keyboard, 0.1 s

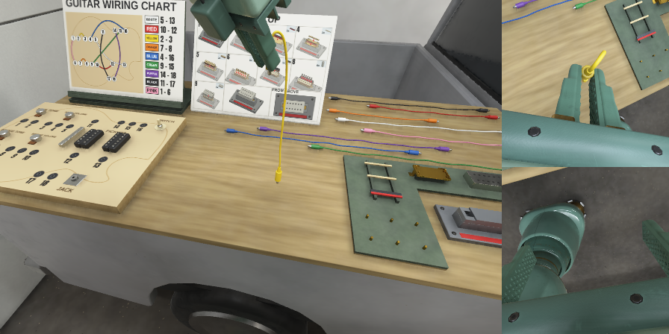R 357 181 99, 0 100 0, 98 0 -21, 110. L 21 114 352, 42 82 39, 68 0 -73, 10. Base. Head 12 42. Camera 407, 0 67 74, 100 0 0

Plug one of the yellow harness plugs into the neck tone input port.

L> x10
